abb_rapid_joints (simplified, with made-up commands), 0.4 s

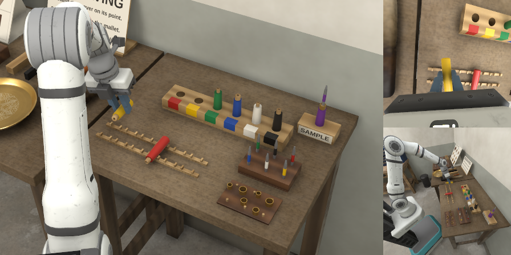R joints 5 21 109 -18 45 31, 562 -89 81, 8 -22 -97, -41 -90 17, 20. Torso joints 380. Base. Camera -566 -135 1039, 73 -8 -68, -12 -99 -1
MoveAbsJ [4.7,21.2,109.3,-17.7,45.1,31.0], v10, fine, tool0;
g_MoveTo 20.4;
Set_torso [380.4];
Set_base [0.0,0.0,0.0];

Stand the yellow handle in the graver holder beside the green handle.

MoveAbsJ [8.3,34.2,89.2,-20.2,71.7,3.9], v300, fine, tool0;
g_MoveTo 12.3;
Set_base [-0.1,0.0,0.0];
